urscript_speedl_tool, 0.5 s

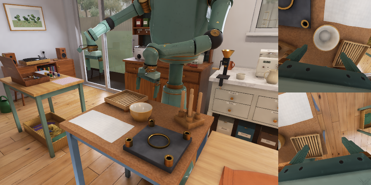R -293 246 1059, 0 100 0, -81 0 59, 110. L 36 313 826, -12 99 10, -74 -16 65, 110. Base. Camera 1334, 0 36 93, 100 1 0

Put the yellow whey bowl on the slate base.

speedl(in_tool([0.000, 0.000, 0.000, 0.00, 0.00, 0.00]), a=5) # right
rq_move(0) # right
speedl(in_tool([0.018, -0.098, 0.036, -0.03, 0.02, -0.16]), a=5) # left
rq_move(0) # left
set_base([0.000, 0.000, 0.000])
